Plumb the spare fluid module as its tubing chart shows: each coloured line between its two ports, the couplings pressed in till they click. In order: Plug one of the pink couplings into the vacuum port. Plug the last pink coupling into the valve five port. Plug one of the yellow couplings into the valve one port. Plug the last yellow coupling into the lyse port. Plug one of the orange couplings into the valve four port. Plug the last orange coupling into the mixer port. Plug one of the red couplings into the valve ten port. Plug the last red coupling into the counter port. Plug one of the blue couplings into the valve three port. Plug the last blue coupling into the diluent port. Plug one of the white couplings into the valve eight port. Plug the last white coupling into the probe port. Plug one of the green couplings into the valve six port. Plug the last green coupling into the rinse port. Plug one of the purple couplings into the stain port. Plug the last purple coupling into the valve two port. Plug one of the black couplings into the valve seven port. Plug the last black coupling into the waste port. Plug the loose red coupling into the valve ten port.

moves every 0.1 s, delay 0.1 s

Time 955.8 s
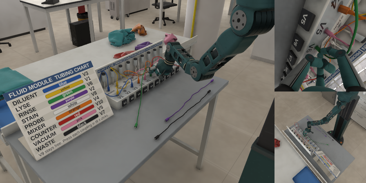C533 R524667561441562552455421543016t500530606i508505649m491505649e573620477

hold
hold
R500500500
R500498500
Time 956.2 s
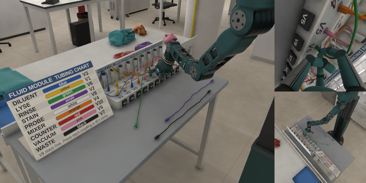C533 R524667561441563551455422543016t500530606i508505649m491505649e573620477

R499498500
hold
hold
hold
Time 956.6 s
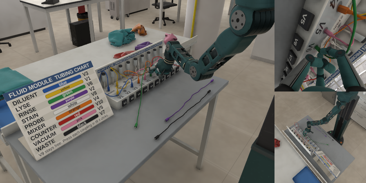C533 R524667560442563551454423544015t500530606i507504648m492505649e573620477

hold
R499498501
hold
hold
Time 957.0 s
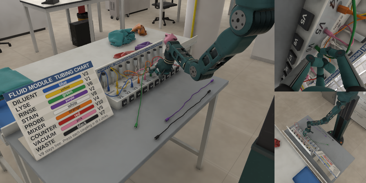C533 R524667561442563551454423544014t500530606i507504648m492505649e573620477

hold
Rt500500499i507504500m494503499
Ri509505499m491505499
Rt500500501i509505499m491505499
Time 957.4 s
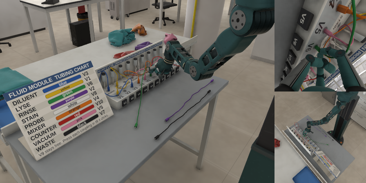C533 R524667561442563551454423544015t500530606i508504648m492504648e573620477

Ri512507501m489506500
Ri504502503m496502503
Ri500500504m500500504
Ri496498503m504497503
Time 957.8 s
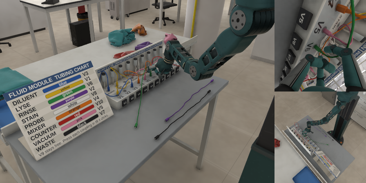C533 R523666561442563551454423544032t500530607i519511648m481511648e573620477

Rt500500498i497498502m503498502
hold
hold
Rm500500501
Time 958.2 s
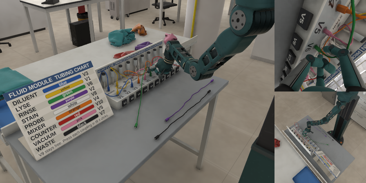C533 R524666561442563551454423544027t500530605i516509652m484509652e573620477

Rt500500501
hold
hold
Rt500500501
R501500500
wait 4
R507492493
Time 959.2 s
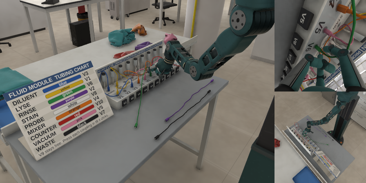C533 R524666561442563551454423544027t500530606i516509652m484509652e573620477

R515482486
R521471481
R522463476501500501500
R515462469502500503500
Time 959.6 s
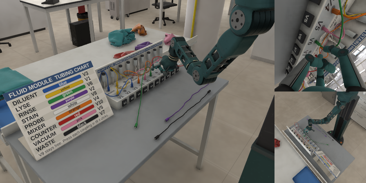C533 R530657555442563551454422544027t500530606i516509652m484509652e576623473

R504466463503501505500
R491475456505502507500
R483485450505502509500
R480491446504502509500
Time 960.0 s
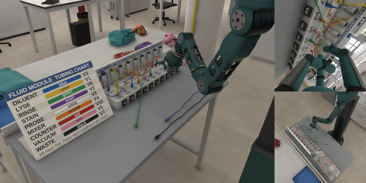C533 R531645538439555556462417540027t500530607i516509652m484509652e579629462

R481493446503502508500
R483496446501501506500
R485500447499501505500
R487504447497500503500
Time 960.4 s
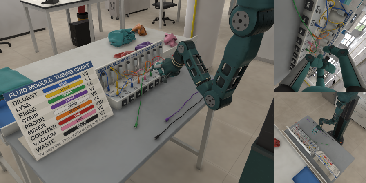C533 R523642516435547560471412538027t500530606i516509652m484509652e583635443

R488508446496500502500
R490511446494500500500
R492514447493499499500
R493516448492499498500
